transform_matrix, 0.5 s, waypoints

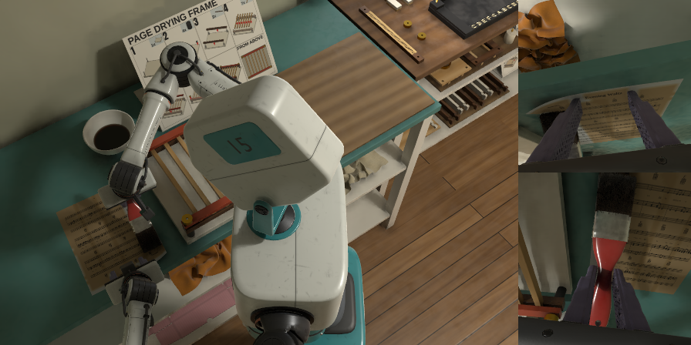R 448 -232 105, 20 -33 -92, 85 53 0, 23. L 443 -75 18, 35 -55 -76, 85 53 0, 66. Base. Camera 59 545 1438, 4 -55 -84, -100 -4 -2
right matrix: -0.486 0.850 0.204 0.448 0.784 0.527 -0.329 -0.232 -0.387 0.000 -0.922 0.105; gripper: 0.023
left matrix: -0.404 0.847 0.347 0.443 0.643 0.532 -0.551 -0.075 -0.651 0.000 -0.759 0.018; gripper: 0.066
base: 0.000 0.000 0.000

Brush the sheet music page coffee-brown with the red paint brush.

right matrix: -0.460 0.850 0.257 0.482 0.740 0.527 -0.418 -0.287 -0.491 -0.002 -0.871 0.114; gripper: 0.010
left matrix: -0.411 0.846 0.341 0.442 0.648 0.534 -0.543 -0.074 -0.641 -0.002 -0.768 0.013
